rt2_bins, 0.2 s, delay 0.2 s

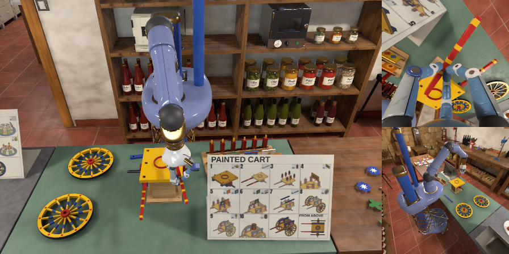R 592 53 205, 1 4 -100, 20 -98 -4, 5, tips 0 -14 146, 5 7 143, -5 7 144. Base. Camera 1284 90 937, -80 1 -60, 3 100 -2

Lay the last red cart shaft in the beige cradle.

0 141 123 105 128 128 114 214 128 128 128 128 128 128 128 128 128 128 128 128
